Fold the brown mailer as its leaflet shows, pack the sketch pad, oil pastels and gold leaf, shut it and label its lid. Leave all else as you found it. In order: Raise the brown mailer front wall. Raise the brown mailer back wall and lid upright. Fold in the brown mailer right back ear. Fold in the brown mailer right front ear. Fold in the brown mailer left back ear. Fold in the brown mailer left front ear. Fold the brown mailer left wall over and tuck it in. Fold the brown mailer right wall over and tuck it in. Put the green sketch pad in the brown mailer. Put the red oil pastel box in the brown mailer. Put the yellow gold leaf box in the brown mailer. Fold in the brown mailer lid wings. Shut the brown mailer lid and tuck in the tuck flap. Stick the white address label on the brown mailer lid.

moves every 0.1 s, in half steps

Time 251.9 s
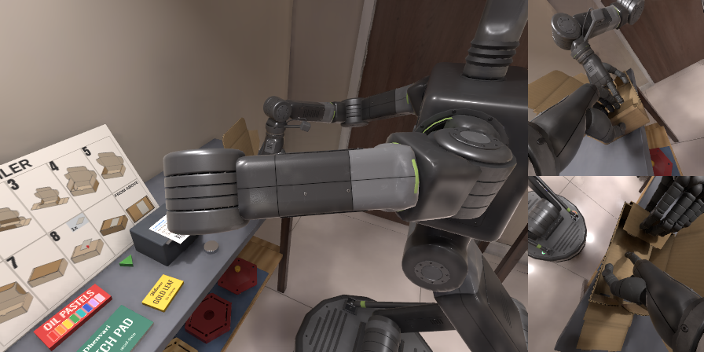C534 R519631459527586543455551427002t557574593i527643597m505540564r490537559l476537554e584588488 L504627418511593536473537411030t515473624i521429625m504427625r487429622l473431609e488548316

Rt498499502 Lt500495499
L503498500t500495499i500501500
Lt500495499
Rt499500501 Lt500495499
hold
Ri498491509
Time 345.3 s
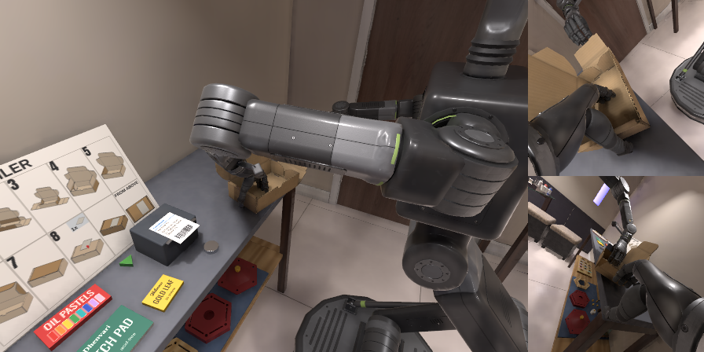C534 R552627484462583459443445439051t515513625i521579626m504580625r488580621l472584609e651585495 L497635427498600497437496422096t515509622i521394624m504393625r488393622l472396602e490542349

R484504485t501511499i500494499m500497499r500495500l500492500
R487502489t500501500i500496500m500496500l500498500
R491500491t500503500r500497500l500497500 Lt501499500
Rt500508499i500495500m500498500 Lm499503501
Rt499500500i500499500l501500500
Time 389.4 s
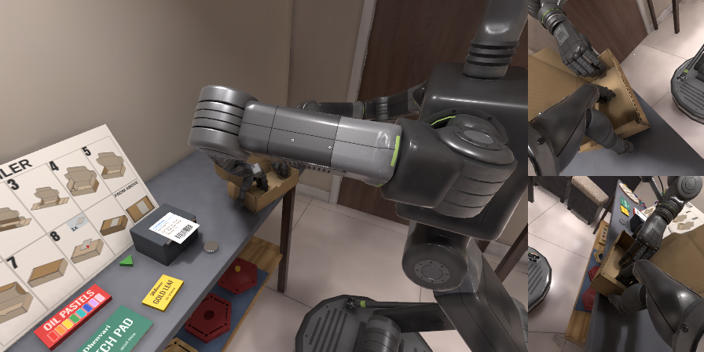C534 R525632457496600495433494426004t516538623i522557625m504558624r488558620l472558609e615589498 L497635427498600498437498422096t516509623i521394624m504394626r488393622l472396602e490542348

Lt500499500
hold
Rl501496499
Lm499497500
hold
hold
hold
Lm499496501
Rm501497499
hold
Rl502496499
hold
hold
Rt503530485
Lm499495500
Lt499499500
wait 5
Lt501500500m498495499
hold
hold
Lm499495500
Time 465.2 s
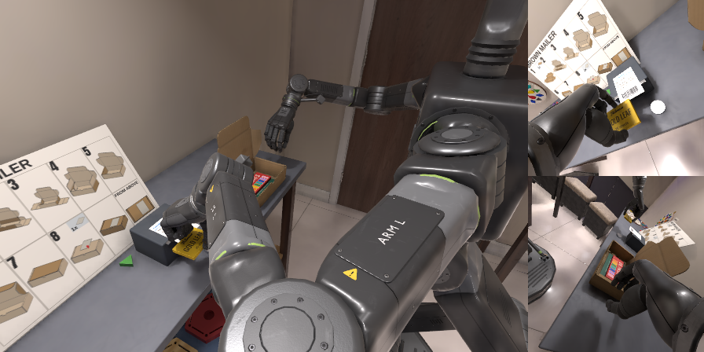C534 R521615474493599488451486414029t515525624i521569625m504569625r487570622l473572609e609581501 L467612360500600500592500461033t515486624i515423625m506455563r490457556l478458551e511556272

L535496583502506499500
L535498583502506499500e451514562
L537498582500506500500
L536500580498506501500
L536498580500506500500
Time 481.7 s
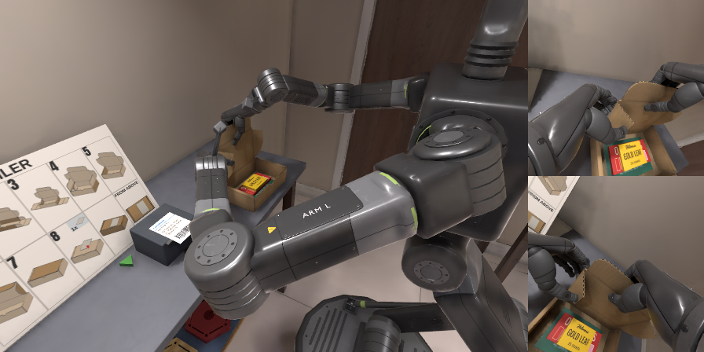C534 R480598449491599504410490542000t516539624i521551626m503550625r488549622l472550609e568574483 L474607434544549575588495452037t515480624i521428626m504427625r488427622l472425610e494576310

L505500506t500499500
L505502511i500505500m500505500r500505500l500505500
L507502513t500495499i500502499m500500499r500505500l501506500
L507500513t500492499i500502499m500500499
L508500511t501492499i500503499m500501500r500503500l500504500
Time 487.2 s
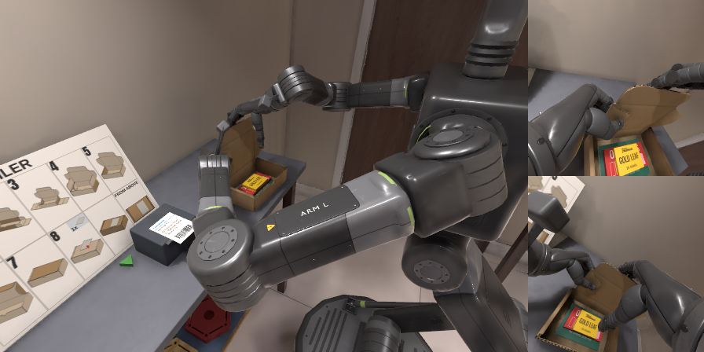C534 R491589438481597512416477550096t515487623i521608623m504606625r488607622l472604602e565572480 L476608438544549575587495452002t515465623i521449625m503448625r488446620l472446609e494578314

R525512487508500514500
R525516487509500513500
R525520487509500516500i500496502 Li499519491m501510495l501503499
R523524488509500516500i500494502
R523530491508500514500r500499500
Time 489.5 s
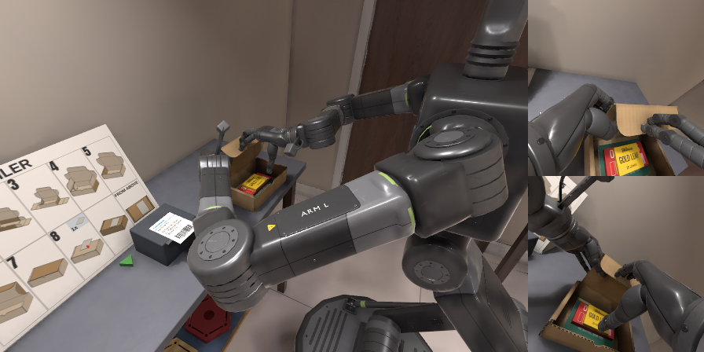C534 R498603433459588525425452545096t515487623i520595626m504605625r488607622l472604602e572583481 L476608438544549575587495452002t515466623i522449625m504448624r488446620l473446609e494578314

hold
Ri500498500
Ri501500500m500498501
Ri501501500
Ri500502499
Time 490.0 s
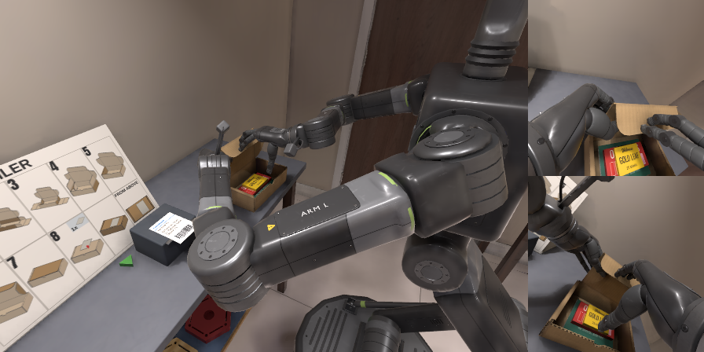C534 R498604433459588525425452545096t515487623i521595627m504606625r488607622l472604602e572583481 L476608438544549575587495452002t515465623i522449625m504448625r488446620l473446609e494578314

Lt504469486m500509496r500503499l501504499
Ri500501500
Ri500506499
Ri500508498
Ri500507498
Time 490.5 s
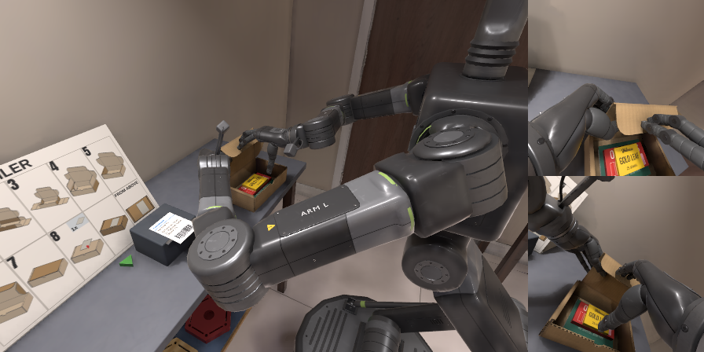C534 R498604434459588525425452545096t515487623i521603625m504607625r488607622l472604602e572583481 L475608438544549575587495452002t515465623i522449625m503448625r488447620l473447609e494578314

hold
hold
Ri500501500
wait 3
R502494503498500497500m500496500
R502484506496500495500
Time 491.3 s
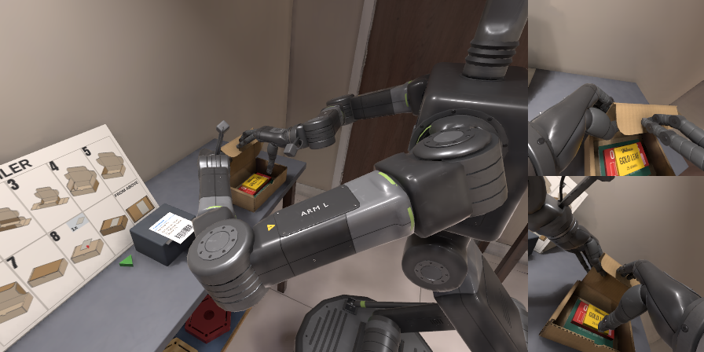C534 R498603434459588525425452545096t515487623i521606624m504607625r488607622l472604602e572583481 L475608438544549575587495452002t515465623i522449625m503448625r488447620l473447609e494578314

R504470509495500494500e496480508
R502464513496500491500
R498460518496500491500m499499501
R493460525493500490500 Lt504470486l502504498
R493460527491500491500
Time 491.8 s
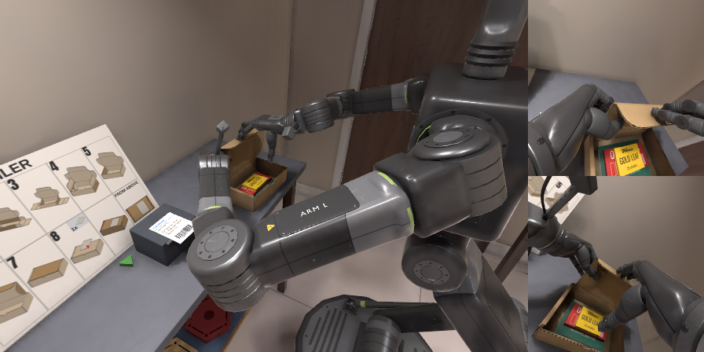C534 R498596437465591521422459546096t515487623i521606624m504604626r488607622l472604602e571579483 L475608438544549575587495452002t515465623i522449625m504448625r488447620l473447609e494578314

R494460529490498493500m500501500
R500462530489498498500m500502499
R503464532488496501500
R506470528490496503500e526484526
R505476521491496501500m500501500
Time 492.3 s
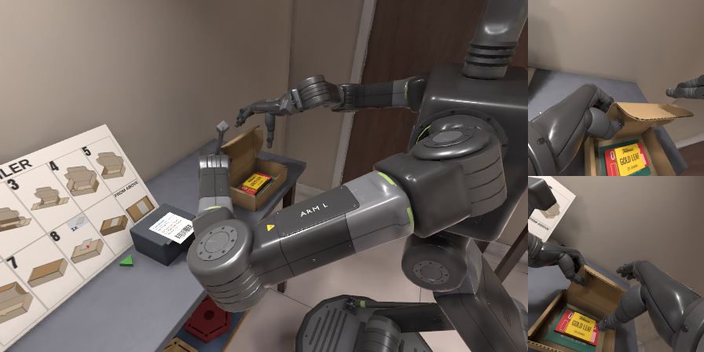C534 R497588443467594513420465548096t515487623i521606624m504606625r488607622l472604602e575575488 L476608438544549575587495452002t516465623i522449625m504448625r488447620l473448608e494578314

Lt503470487i497520490l500502499
R502494503
hold
hold
R509498513493498500500t500511501i500495501m500494500r500495500l500496502
R516496528487496502500t500517501i500489501m500488500r500489500l501492504
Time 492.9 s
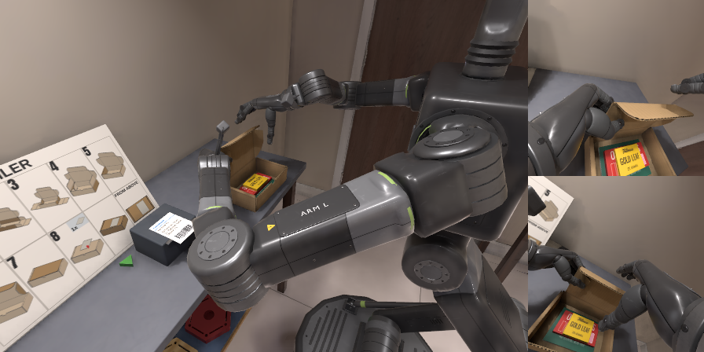C534 R497586444466594509419466548096t515490623i521604625m504605625r488605622l472603603e577574490 L476608438544549575587495452002t516465623i522449625m504448625r488447620l473448608e494578314

R525494548478494504500t500516501i500488501m500487500r500489500l500493504
R532494558472492506500t500513500i500488500m500488500r500489500l500495503
R538494566466492505500t500513500i500488500m500488500r500489500l500493503
R538494566466492505500t500512500i500489500m500488500r500489500l500490503
R535496566466492505500t500511500i500488500m500488500r500489500l500490502e610490536
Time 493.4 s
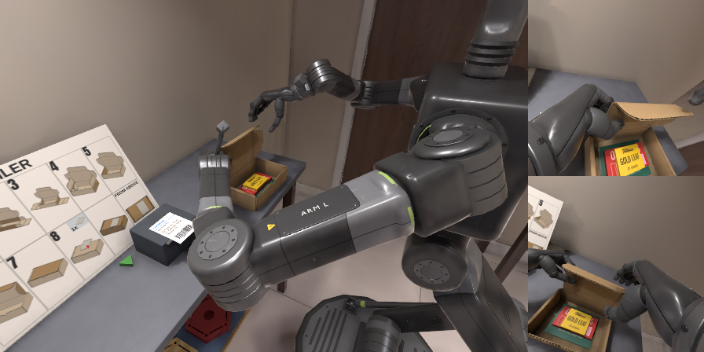C534 R504585457464592486417475550054t515515624i521583625m504584625r488586622l472590609e598576500 L476608438544549575587495452002t516465623i522449625m504448625r488447620l473448608e494578314

R533500565467492506500t500503500i500489500m500489500r500488500l500489500
R528512566466494507500t500501500i500495500m500495500r500495500l500489500 Lt502471487m501509495r500503499l502503499
R522526561466496507500t500501500i500496500m500496500r500495499l500496500
R519534560465496506500t500502500i500498500l500496500
R519532560465496506500t500503500i500497500m500499500
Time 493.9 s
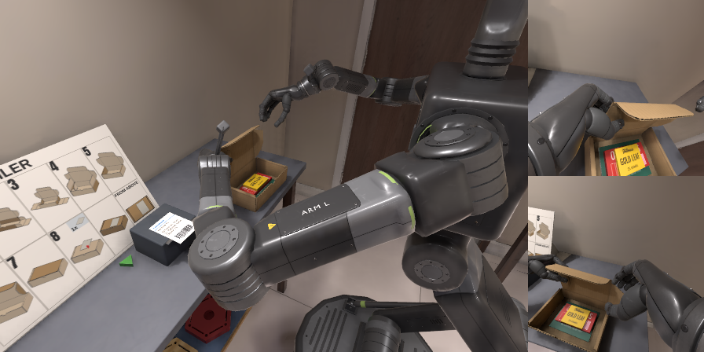C534 R510589471461583460415485551038t515520624i521573626m504573625r488574621l472577609e621574505 L476608438544549575587495452002t515465623i522449625m503448625r488448620l473449608e494578314

R519532560465496506500t501511498i500493499m500497499r500499500
R518534559467496506500t500501500i500499500m500499500
R508536556469496505500i500503500m500501500
R495536551470498507500i500504500
R474538543472500506500
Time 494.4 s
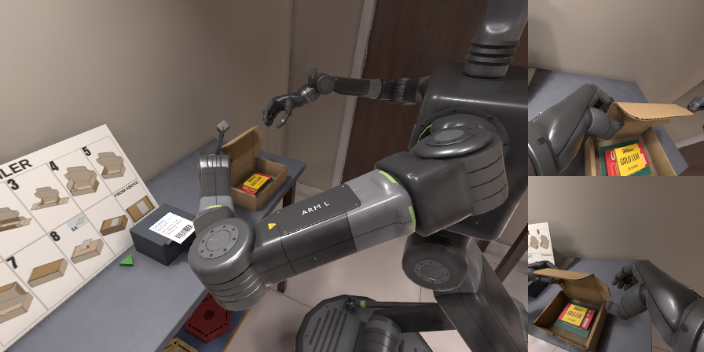C534 R512597484459567438414495551035t515522624i521572625m504572625r488573621l472575609e631574504 L476608438544549575587495452002t515465623i522449625m503448625r488448620l473449608e494578314

R457538536475500503500
R443538534477500502500
R440538529477500502500 Lt501471487i497521489r501503498l500502499
R445532513480500502500
R453522492487500502500
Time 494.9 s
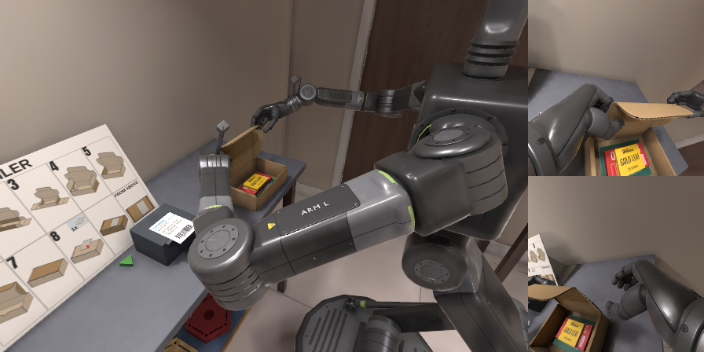C534 R500606491458553426414503551036t515522624i521572625m504573625r488573621l472575609e619585500 L476608438544549575587495452002t515465623i521449625m503448625r488448620l472449608e494578314

R462512475494502502500
R473504470e479502498
R486500478
R496496491500500500500
hold
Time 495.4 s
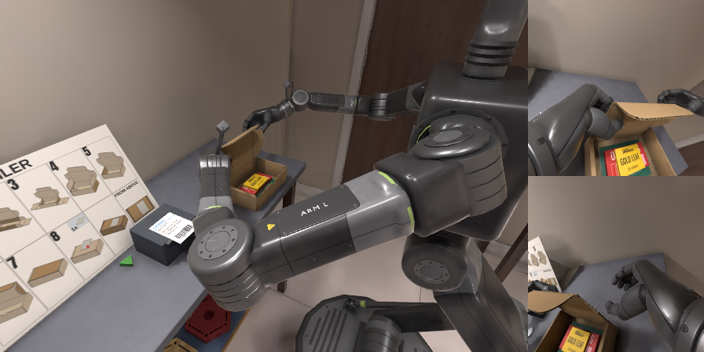C534 R494608486457550425414504551036t515522624i521572625m504573625r488573621l472575609e613586499 L476608438544549575587495452002t515465623i521449625m503448625r488448619l472449608e494578314

hold
Lr500502499
hold
R500498497
R501498494
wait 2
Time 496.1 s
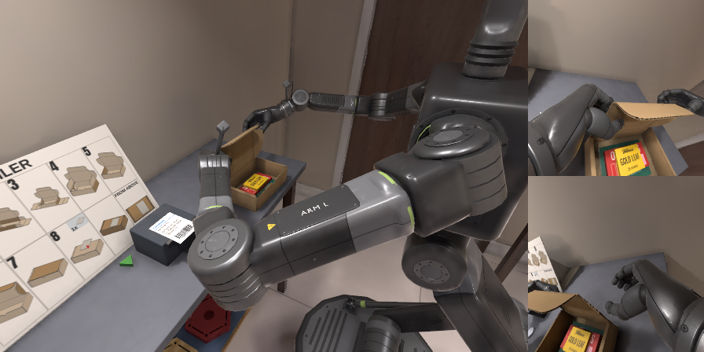C534 R494607486457550425414504551036t515522624i521572625m504573625r488573621l472575609e613586499 L476608438544549575587495452002t515465623i521449625m503448625r488448620l472449608e494578314

hold
R506498498
R511500495 L500508497
R517498490
R521498485
R519496479
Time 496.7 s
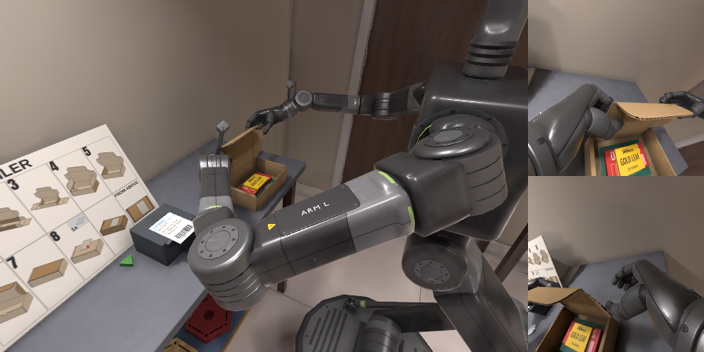C534 R497607484457550425414504551035t515522624i521572625m504573625r488573621l472575609e616586500 L476608438544549575587495452002t515465623i521449625m503448625r488448619l472449608e494578314

R517498475
R514496475
R511498475
R509498471t500497500 Lt500471487l502502499
R506498471
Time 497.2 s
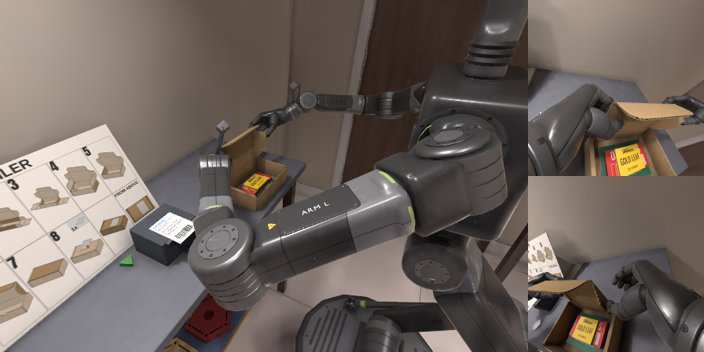C534 R500607479457550425414504551033t515524624i521572625m504573625r488573621l472575609e620585500 L476608438544549575587495452002t515465623i521449625m503448625r488448619l473449608e494578314

R503498470t501495501
R500498470
R498498474t501495501
R498496480t501495501
R499496488
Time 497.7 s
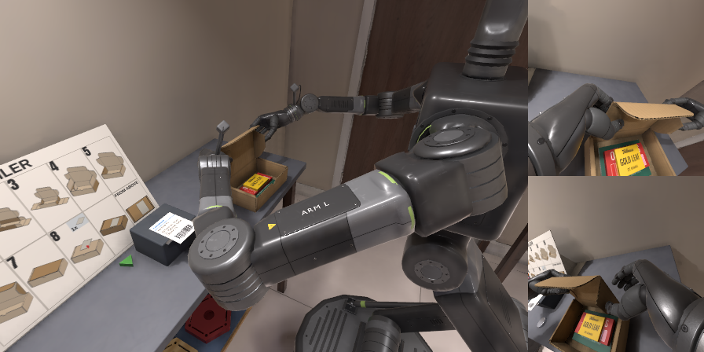C534 R500607474457550425414504551036t514521624i521572625m504573625r488573621l472575609e620585500 L476608438544549575587495452002t515465623i521449625m503448625r488448619l473449608e494578314

hold
hold
hold
R497498492t502498500
R493500487
R489498481 Ll500502499
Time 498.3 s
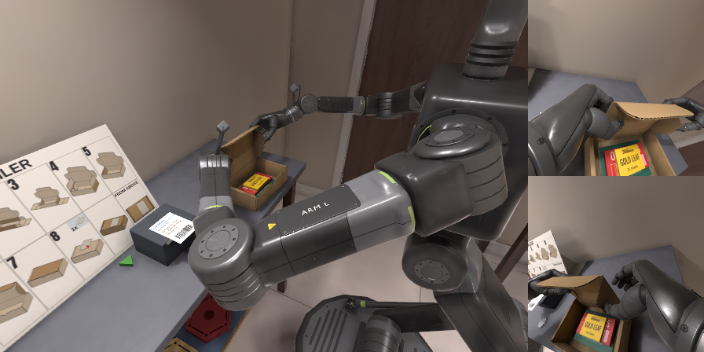C534 R499607473457550425414504551038t515519624i521572625m504573625r488573621l472575609e619585500 L476608438544549575587495452002t515465623i521449625m503448625r488448619l473449608e494578314

R486498478t502499500
R482498479t502500500
R480498480
R482498486t502501500
R489500491
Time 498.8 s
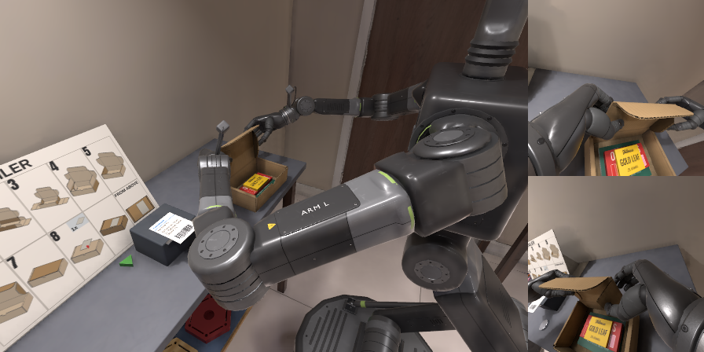C534 R495607469458550424414504551038t515519624i521572625m504573625r488573621l472575609e615587499 L476608438544549575587495452002t515465623i521449625m503448625r488448619l472449608e494578314

R494500495t502502500
hold
hold
Rt501502500
Rt501503500
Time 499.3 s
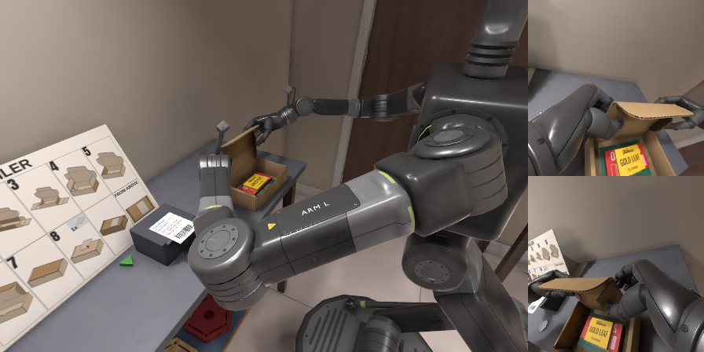C534 R494607468458550424414504551037t516520624i521572625m504573625r488573621l472575609e614587499 L476608438544549575587495452002t515465623i521449625m503448625r488448619l472449608e494578314

R499498496t499500500i500495500m500495500r500495500l500494500
R497498492i500490500m500490500r500489500l500489500
R493500487i500489500m500489500r500489500l500489500
R492502486t501505500i500501500m500502500r500497500l500498500
R492502486t501509499i500503500m500505500e490498500
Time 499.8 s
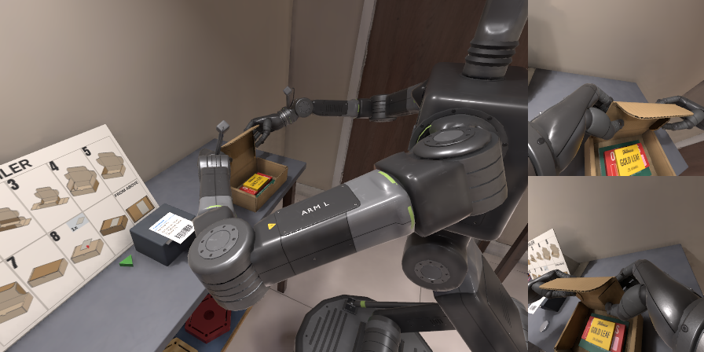C534 R493608467458550424414504551028t514520624i521563625m504564625r488562621l472564609e613587498 L476608438544549575587495452002t515465623i521449625m503448625r488448619l472449608e494578314

R491500487t501512498i500500499m500501499r500501500l500502500
Rt501509499m500498500r500498500l500497500
R496498495l500497500
Ri500498500m500499500r500497500l500497500
Rt501503499i500498500m500498499l500498500
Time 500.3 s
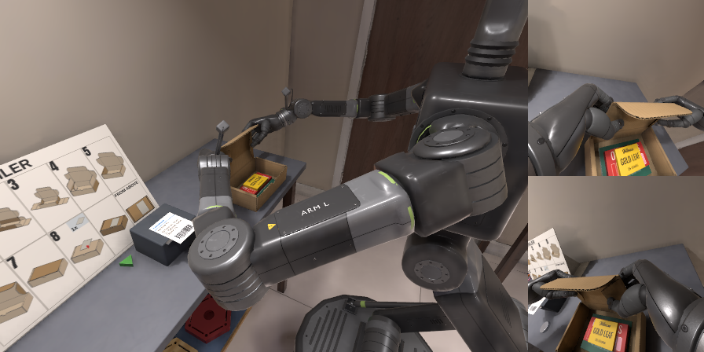C534 R492608465457550425414504551018t515530623i521562624m504565625r488561621l472563609e612587498 L475608438544549575588495452002t515465623i521449625m503448625r488448619l472449608e494578314

Rt501503499i500498500m500498500r500498500l500498500
Rt501503499m500498500
Rt501503500i500499500r500499500l500499500
Rt501505500i500498500m500499500r500499500l500499500
Rt501506499m500498500r500498500 Li498522489m502510495r500501499
Rt501508498i500496499m500497499l500498500
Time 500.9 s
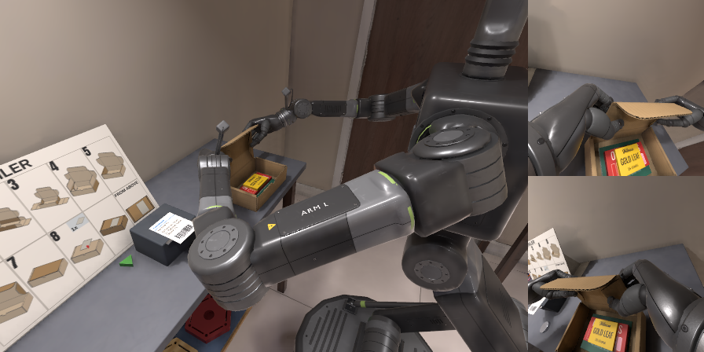C534 R492608465457550425414504551014t515533623i521560625m504562625r488559622l473561609e612587498 L475608438544549575588495452002t515465623i521449625m504448625r488448619l472449608e494578314

Rt501508498i500495499l500498500 Lm500508496
Rt501508498i500495499m500497500r500498499 L502506499m499506497l501502500
Rt500508498i500494499r500497499l500499500
R500498497t500508498i500493498m500497500l500498500 Lm500508495
Rt500509497i499492497m501496499r500497499l500498500
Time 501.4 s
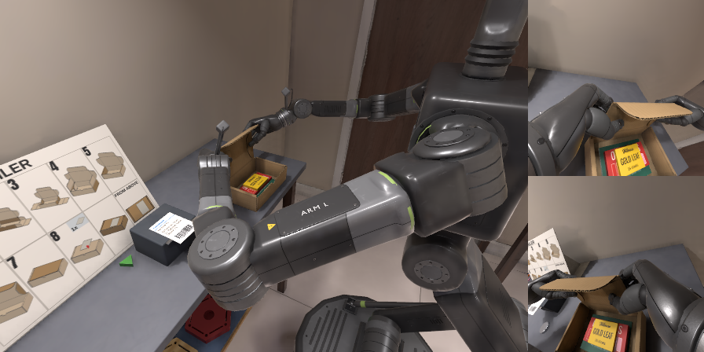C534 R492608465457550425414504551005t515538622i521558625m504559624r487558621l473559609e612587498 L475608438544549575588495452002t515465623i521449625m505448625r488448619l473450608e494578314

Rt501509497i499491497m501496499r500497499l500498500
R503498498t501507498i500494498m500497499r500498499 Lt499479492i499516492m501506497r500501500
R506498498t500502500i500499500m499500500r500499500l500501500 L505506496t500494498i500505498m501502499r500501500l501500500
R509498496t500499500i500501500m499502500r500501500 L506504495t500501500i500499500m500499500r500499500l500499500
R512498496t500499500i500502500m500502500r500502500l500503500 L510500493t500501500i500498500m500498500r500498500l500498500
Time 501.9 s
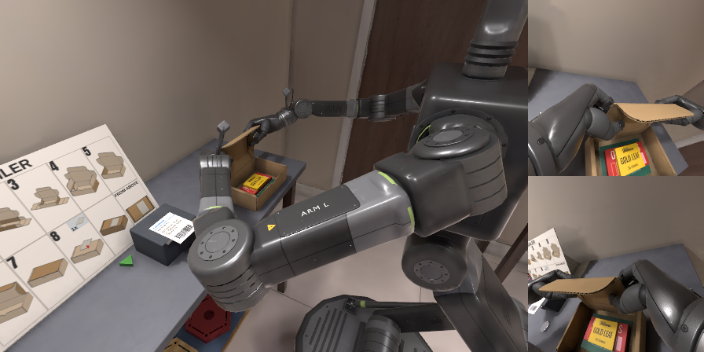C534 R493608465457550425414504551006t515537623i521558625m503559625r487558621l473558609e612587498 L476608438544549575587495452005t515468624i521448626m504447625r488447619l473448608e494579314

R512498496t500498500i500502500m500503500r500503500l500503500 L511498495t500501500i500498500m500498500r500497500l499498500
R512498496t500498500i500503500m500503500r500503500l500503500 L511494492t500501500i500498500m500498500r500497500l499498500
R511498495t500493500i500507500m500507500r500508500l500508500 L510494490t500505500i500491500m500492500r500493501l500495500
R511498495t500484500i500514500m500512500r500515499l500512500 L511496487t500511500i500484500m500489500r500487502l500484500
R510498493t500476500i500521499m500516500r501519499l500517500 L510498490t501517500i500481499m500482500r500487502l501477500
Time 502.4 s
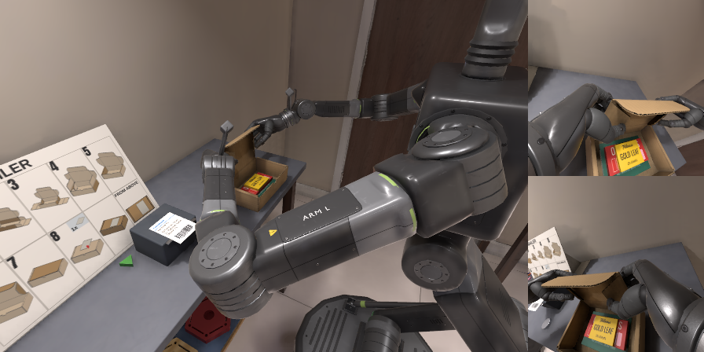C534 R495608464457550425414504551032t515524623i521571625m504571625r487572621l473570610e615587499 L478608436544550575588495452027t515477624i521434626m504436625r488435621l472435609e495579311

R508498494t500471500i500520500m500517501r501514500l499520500 L509500491t501522499i500482499m500482500r500486501l501477500
R508498497t501474499i500516501m500517501r500515501l500516499 L506498491t501523498i500484500m500482500r500484501l500481500
R511494512504498499500t500484500i500514501m500517500r500516501l501513497 L498496484t500515500i500484501m500483501r500479500l500488500
R516488528509498499500t500490500i500514500m500517499r500517500l501512496 L491494474t499511500i500484500m500483500r500481501l500490498
R522480548513496498500t500492500i500513499m501516500r500513499l500512495 L485492462t499510500i500484500m500483500r500483499l500490496
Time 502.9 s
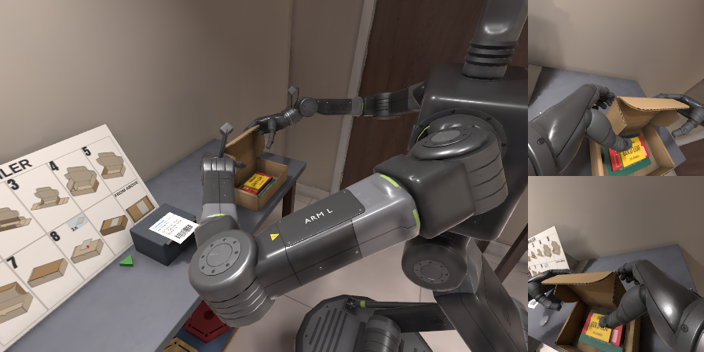C534 R498607467458553426414503551093t515492624i521600626m503599625r488599622l473597606e617585500 L478607432544550575588495452083t515505624i521406626m504407625r488407622l473408608e496579308

R528476559515496497500i500508498r500509499l499509495 L483492456t500509499i500486498m500484499r500486499l500488495e499470464
R530472562516496495500r500506500l499506497 L480492448m500490500
R527470557518496494500 L481492447i500497499r500494500l500495497
R509460536523496491500i500501500 L483492446r500497500l499497498
R487448512528498487500 L487492448500500503500r500498500l499498499
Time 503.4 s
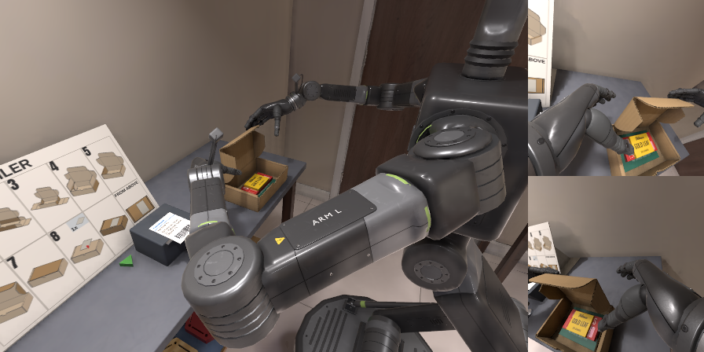C534 R502600480464566434412500548096t515488623i521606624m504606626r488607622l472604602e621578503 L473606421544550575588495452096t515512623i521395624m504394625r488394621l473399604e496572299

R475440496530498483500 L493494446499500506500
R475438493530500483500 L499498444499500506500
R476438495530500483500 L505500442499502506500
R477442492530500483500 L506500446499502506500
R471454484530500483500e430458496 L507500458499502506500e515484467
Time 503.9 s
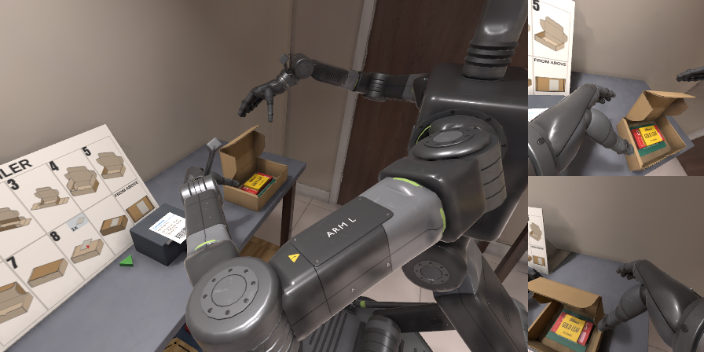C534 R497588479474584452412500548096t516488623i521606624m504606626r488607622l472604602e608570504 L473606408542552574588498452096t515512623i521394624m504394625r488393621l472396602e501569288

R465464476530500483500 L505502469
R460474465533500484500 L504500482
R457482457531500482500
R456484453531500482500
R458484452530500483500
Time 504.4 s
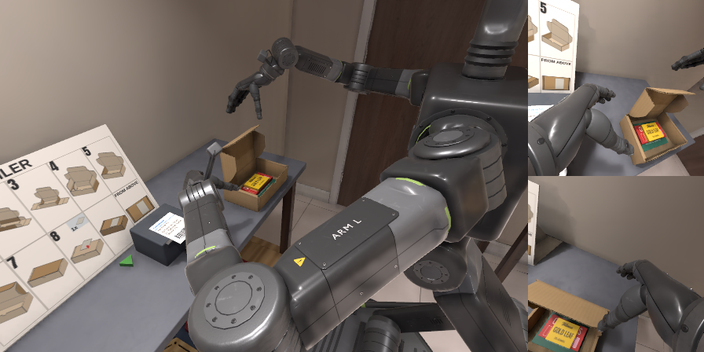C534 R487583472487596475412501548096t516488623i521606624m504606626r488607622l472604602e588562500 L473607405542553574587499452096t515512623i521394624m504394625r488393621l472396602e502568285

R458486452531500485500 L502498499
R456490450531500485500
R456498446528500487500
R458506442523500488500
R466512450516500491500
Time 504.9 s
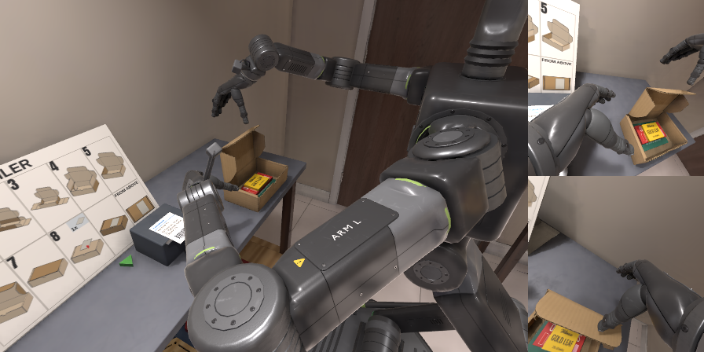C534 R477583460499600496412501548096t516488623i521606624m504606626r488607622l472604602e569555488 L473607405542553574587499452096t515512623i521394624m504394625r488393621l472396602e502568285

R477510465511500495500
R491504484506500498500e483490483
hold
hold
hold
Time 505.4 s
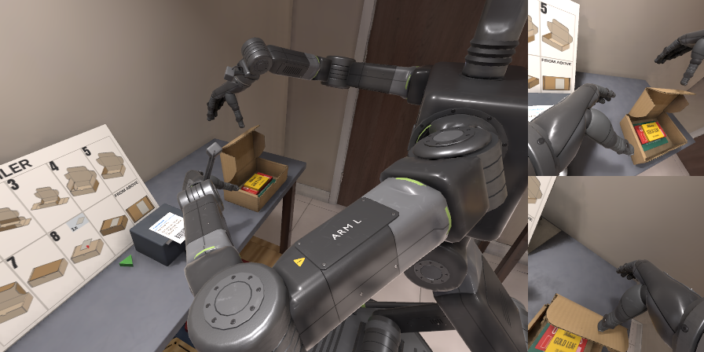C534 R475584457500600500412500548096t516488623i521606624m504606626r488607622l472604602e564553484 L473607405542553574587499451096t515512623i521394624m504394625r488393621l472396602e502567285

hold
hold
hold
R504498502
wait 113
R506502498t499508501i500492501m500497499r500496500l500498501
R511506495499500498500t499509501i500491501m500491499r500491500l500493504
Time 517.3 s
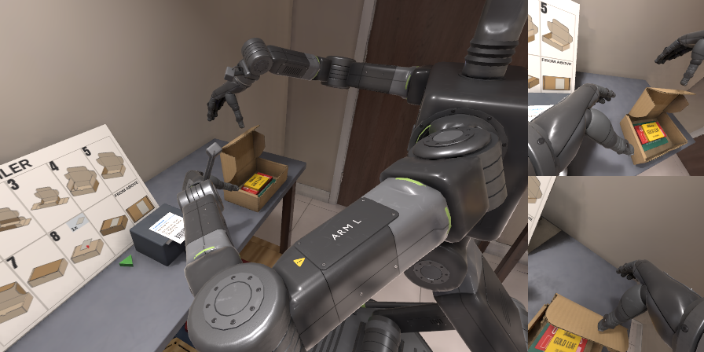C534 R475584457500600500412500548096t515490624i521603625m504605625r488606622l472604603e564553484 L473607405542553574587499452096t515512623i521394624m504394625r488393621l472396602e502567285

R517512493t500508501i500493501m500490500r500490500l500496502
R521514492499498498500i500497500m500494500r500496500l500496502
R523518491498498497500t500504500i500497500m499500500r500497500
R523518491496498495500t500509501i500495500m499500500
R523516491496500495500t500499500i500501500m500499500
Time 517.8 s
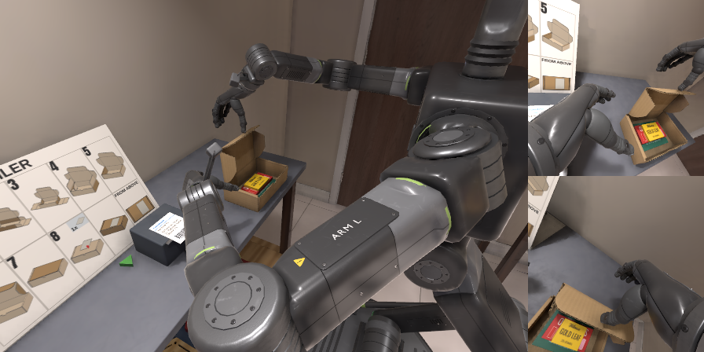C534 R479588454503600499412503547079t515501625i521594625m504597625r488596622l472596607e566556485 L473607405542553574587499452096t515512623i521394624m504394625r488393621l472396602e502567285

R526512488498500497500t500497500i500502500
R528510487499500496500t500495499
R528508487499500496500t500497499
R528508487496500495500t500497499
R527510486496500495500
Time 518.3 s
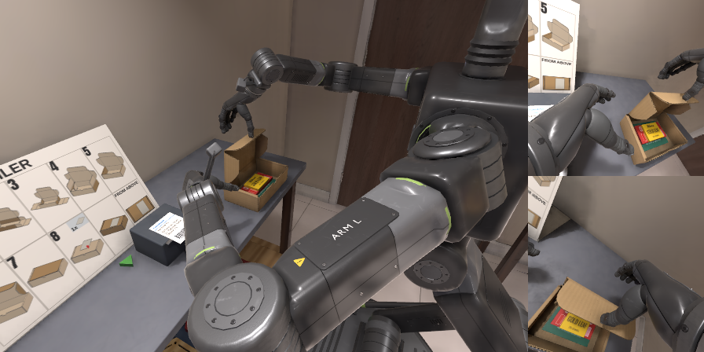C534 R484591451506600497412507547082t515498624i521595625m504596625r488596622l472596607e567558486 L473607405542553574587499452096t515512623i521394624m504394625r488393621l472396602e502567285

R528514487t500498500
R528516487498500497500
R526518488498500497500t500499500
R525516490498500497500t500501500
R523516488499500496500
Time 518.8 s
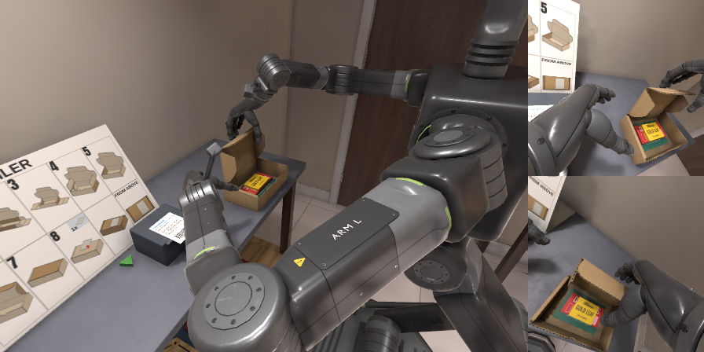C534 R490595448509599495412510547084t515497624i521595625m504596625r488596622l472596607e569560488 L473607405542553574587499452096t515512623i521394624m504394625r488393621l472396602e502567285

R523518488498500494500
R522518489t500501500e505504504
R522518489498500497500
R520518490498500497500
R520520490496500495500
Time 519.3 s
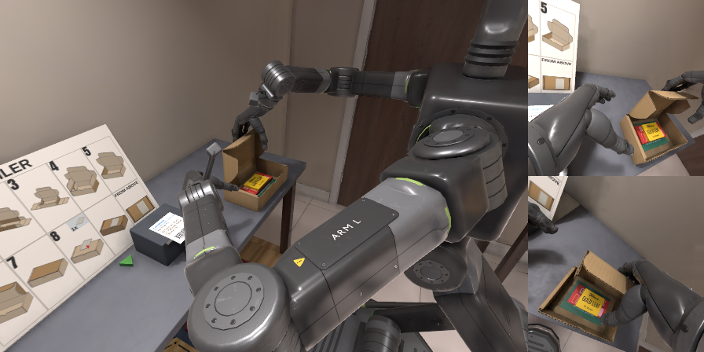C534 R495600446513599494413514547083t515498624i521596625m504596625r488596622l472596607e570562488 L473607405542553574587499452096t515512623i521394624m504394625r488393621l472396602e502567285

R517518493i500499500
R514514495498500497500
R510508497
hold
hold
